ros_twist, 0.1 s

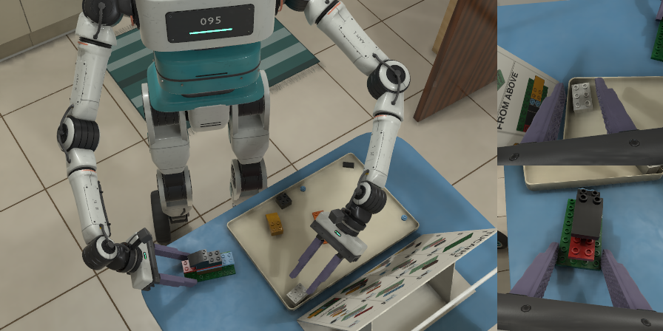R 549 -125 17, -5 73 -68, 100 7 0, 62. L 649 144 71, 40 -63 -66, -84 -54 0, 44. Base. Camera 1241 -133 1462, -56 12 -82, 18 98 3

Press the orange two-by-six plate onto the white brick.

right_twist: {linear: {x: 0.000, y: 0.000, z: 0.000}, angular: {x: 0.00, y: 0.00, z: 0.00}}
right_gripper: {position: 0.052}
left_twist: {linear: {x: 0.003, y: 0.010, z: -0.001}, angular: {x: 0.00, y: 0.00, z: 0.00}}
left_gripper: {position: 0.044}
cmd_vel: {linear: {x: 0.000, y: 0.000}, angular: {z: 0.00}}
